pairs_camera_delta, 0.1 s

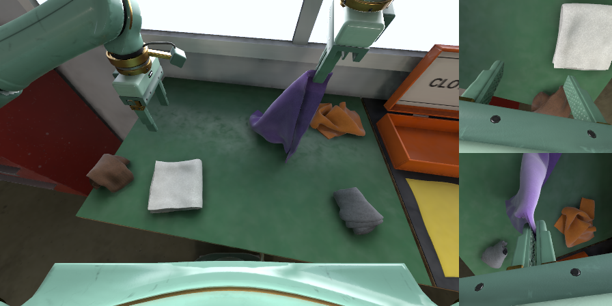R 181 -158 330, 4 38 93, 23 -91 36, 5. L -180 -100 419, 0 54 84, -9 84 -54, 81. Base. Head 0 57. Camera 1280, 0 -54 -84

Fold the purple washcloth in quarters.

R: position x=-6 y=+8 z=-37 rotation rx=-0.4 ry=-0.1 rz=+0.0 grip=-3 | L: position x=+0 y=+0 z=+0 | base forward=+0 left=+0 turn_left=+0.0 | head pan=+0.2 tilt=-0.1
